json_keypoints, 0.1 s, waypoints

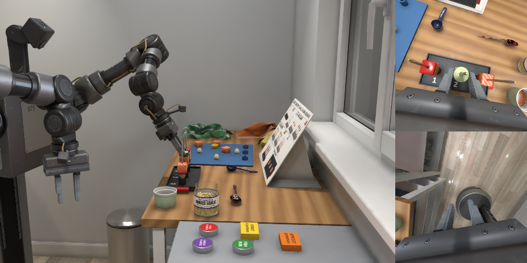R 400 -268 102, 0 0 -100, -71 -71 0, 32. L 545 231 115, 52 13 -85, 24 -97 0, 35. Base. Camera 1056 -1172 511, -30 93 -21, 95 31 0
{"right": {"points": [399.9, -268.2, 222.3, 418.3, -249.8, 102.2, 381.3, -286.7, 102.3]}, "left": {"points": [482.9, 215.8, 216.1, 551.6, 204.3, 114.6, 538.3, 257.7, 114.5]}, "base": [0.0, 0.0, 0.000]}

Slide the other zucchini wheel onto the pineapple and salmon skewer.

{"right": {"points": [400.1, -268.2, 222.7, 418.2, -250.3, 102.6, 381.3, -287.2, 102.8]}, "left": {"points": [483.5, 217.1, 216.7, 551.3, 207.6, 115.0, 539.6, 256.1, 114.9]}}
